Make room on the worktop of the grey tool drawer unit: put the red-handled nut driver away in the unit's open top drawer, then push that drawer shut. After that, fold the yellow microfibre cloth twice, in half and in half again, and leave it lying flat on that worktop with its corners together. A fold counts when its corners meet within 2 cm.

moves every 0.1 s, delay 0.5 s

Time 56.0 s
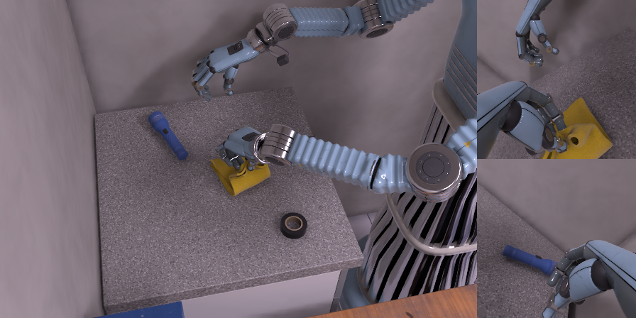C549 R485741521500600499402500479040t516561627i525617628m507617627r489618623l473620607e588712563 L504750468507599491554489416006t516422625i525400627m506398627r489403622l472400607e585688409

L499501501
hold
hold
L499500502
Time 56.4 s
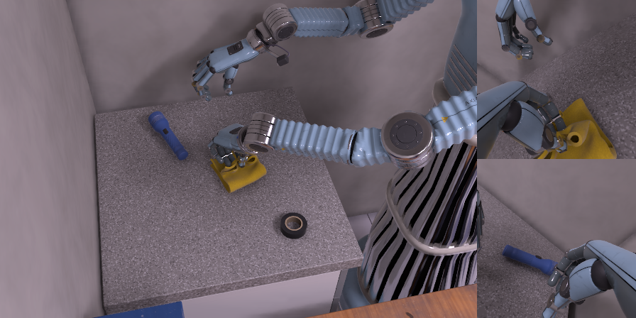C549 R485741521500600499402500479040t516561627i525617628m507617627r489618623l473620607e588712563 L498757476511598484553480417006t516422625i525400627m506399627r489403622l472400607e578686426

L498500503t500500501i499500500m500499500r500497500l500498500
L497499505t500508502i500492500m500492500r500489500l500489500
L496499506t500508503m500494500r500489500
L496499507t501514501i500481500m500484500r500485501l501486500
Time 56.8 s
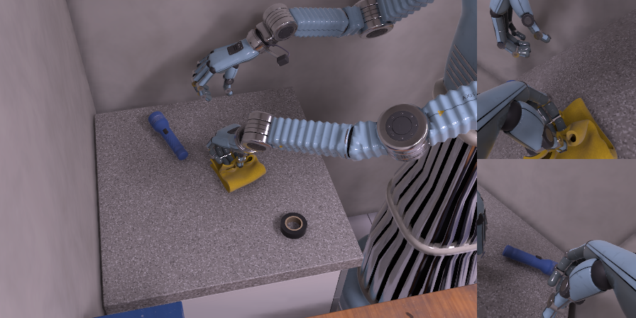C549 R485741521500600499402500479040t516561627i525617628m507617627r489618623l473620607e588712563 L498759477512598483553479418006t516422625i525400627m506399627r489403622l472400607e577685429

L496498506i500486500r500486500l500487499
L496498506501499501500i500491500r500489500l500489499
L496498505502498502500t500505500
L496495506504497504500t499508499
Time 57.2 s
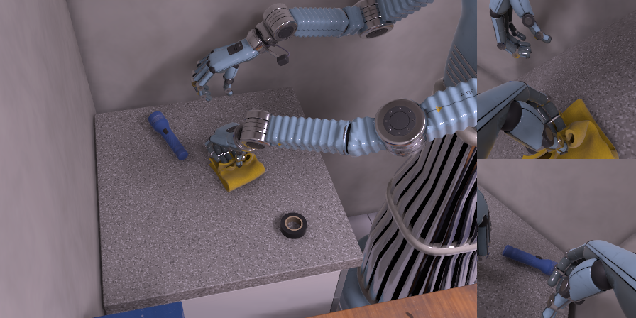C549 R485741521500600499402500479040t516561627i525617628m507617627r489618623l473620607e588712563 L497759478512598483553479418014t516425627i525396627m506394627r489397622l472394607e576685432

L496489506506496505500t500502498
L497483505506495504500
L498480503506495504500
L500482502504496503500
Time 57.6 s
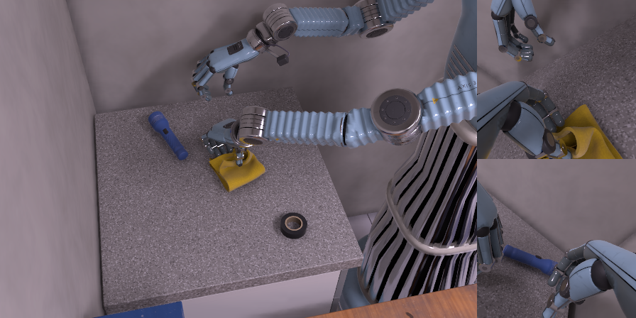C549 R485741521500600499402500479040t516561627i525617628m507617627r489618623l473620607e588712563 L495758481511598484554480418041t516439630i525381627m506381627r489381623l473379606e575683437

L501487501503497502500
L501493500
hold
hold
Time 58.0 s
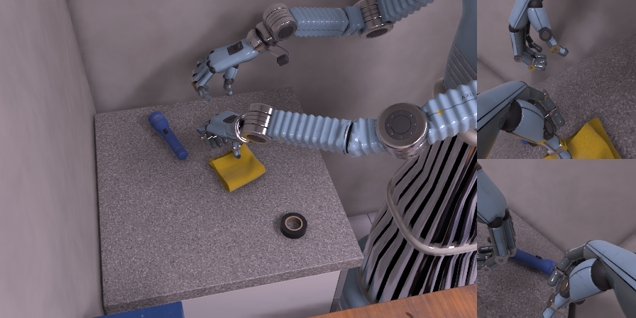C549 R485741521500600499402500479040t516561627i525617628m507617627r489618623l473620607e588712563 L493752484506600492560490421044t516441627i525381627m506381627r489380623l473378606e577686431

hold
L501501499500501499500t500509500i500492500m500492500r500492500l500493500
L501503498499501499500t500506500i500494500m500494500r500494500l500494500
L502505496498502499500t500516500i500485500m500485500r500485500l500488500
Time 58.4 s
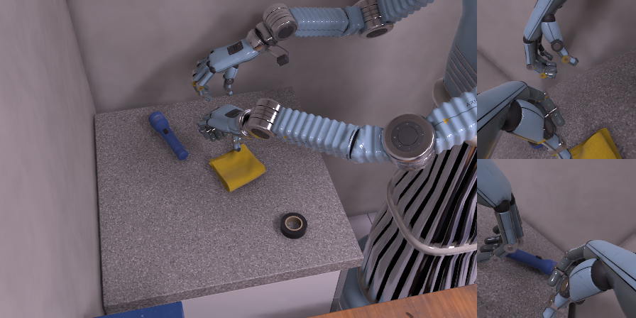C549 R485741521500600499402500479040t516561627i525617628m507617627r489618623l473620607e588712563 L493748484503600496563495423043t516441627i525381627m506381627r489380623l473378606e579687424

L503507494497503498500t500506500i500496500m500496500r500496500l500495500
L503508493497503498500t500516499i500486500m500487500r500486499l500486500
L503509493497503498500t500506500i500496500m500496500r500495499l500494500
L503509493497503497500t500514500i500486500m500486500r500487499l500487500
L503510494497503497500t500510501r500491500l500494501
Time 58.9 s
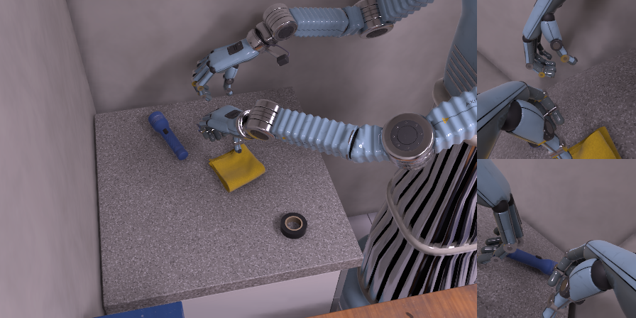C549 R485741521500600499402500479040t516561627i525617628m507617627r489618623l473620607e588712563 L493749484504600496562494422053t516445628i525375627m506375627r489375623l473373606e578686425

L502511495t500509501
L502512497498501499500l500499501
L501513499m500499500l500498500
L500513500l500498499
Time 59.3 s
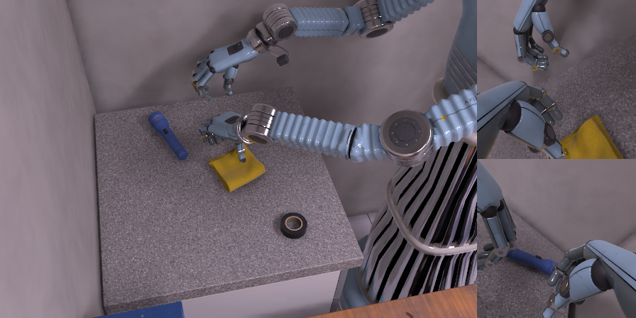C549 R485741521500600499402500479040t516561627i525617628m507617627r489618623l473620607e588712563 L494752481507599491558489420079t516459627i525363628m506363627r489362622l473359606e578686427

L500510500
L500506500i500502500m500502500r500502500l500502500
L500503501t500497499i500499500m501500500r500505500l500504500
L499501502499500500500t500497500i500501500m500501500r500505500l500505500
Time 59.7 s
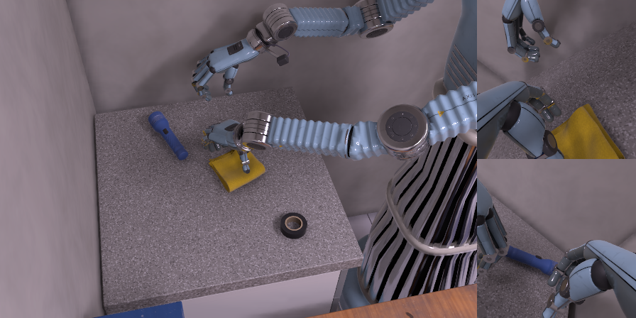C549 R485741521500600499402500479040t516561627i525617628m507617627r489618623l473620607e588712563 L495757479510599487555484418098t516468629i525354628m506354627r489353622l473352607e577686431

L498500503t500494500i500503501m500501500r500504500
L498500503t500494501i500504501
L498500502499500500500t500495500m500502501
L499500502499500499500t500497499i500502500m500502500l500501500
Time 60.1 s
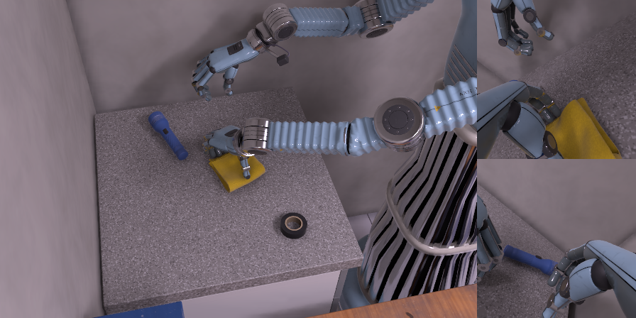C549 R485741521500600499402500479040t516561627i525617628m507617627r489618623l473620607e588712563 L495762479510599487555484418099t516469629i525354628m506354627r489354622l473351606e577686435

Lr500501500e498496506
L500500501i500501500
L500497499t500498500i500501500m500501500l500501500
L500494500t500497500i500503500m500503500r500503500l500503500
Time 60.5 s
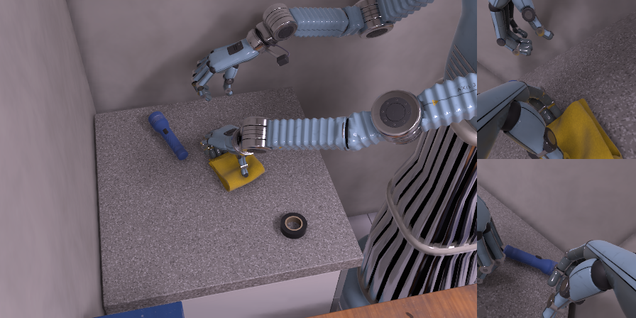C549 R485741521500600499402500479040t516561627i525617628m507617627r489618623l473620607e588712563 L495762480510599486555483418092t516464629i525357628m506355627r489359622l473356606e576684439

L500488500501499501500t500497500
L500482501502498502500t500497500i500503500m500503500r500503500l499503500
L500479501504498503500t500496500i500504500m500503500r500503500l499503500
L499480502506497504500t500502499i500500499m500501500r500498500l500497500
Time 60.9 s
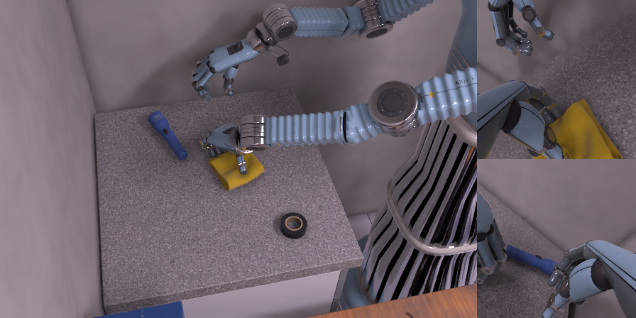C549 R485741521500600499402500479040t516561627i525617628m507617627r489618623l473620607e588712563 L494762480511598486555482418087t516462628i525359628m506357627r489360622l473357606e575682442

L499484502505497503500
L500489502504498502500
L500494501
L500498500
